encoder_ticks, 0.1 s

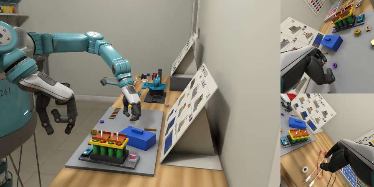R joints 110 76 -88 133 75 -71 47, 440 -265 197, 0 0 -100, 97 24 0, 12, tips 15 28 125, 15 66 125, 6 44 74. L joints 100 52 -109 105 79 -36 13, 525 186 46, 0 0 -100, -71 70 0, 15, tips 17 -26 106, 17 -68 107, 6 -43 74. Torso joints 281. Camera 700 -760 442, -14 95 -28, 99 15 2
3299,2908,1044,3562,2897,1242,2584,12,15,28,125,15,66,125,6,44,74,3188,2645,807,3239,2943,1635,2192,15,17,-26,106,17,-68,107,6,-43,74,281

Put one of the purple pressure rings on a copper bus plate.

3299,2908,1044,3562,2897,1242,2584,12,16,28,125,15,66,125,6,44,75,3189,2644,807,3237,2948,1634,2187,15,17,-25,106,17,-68,107,6,-43,75,281
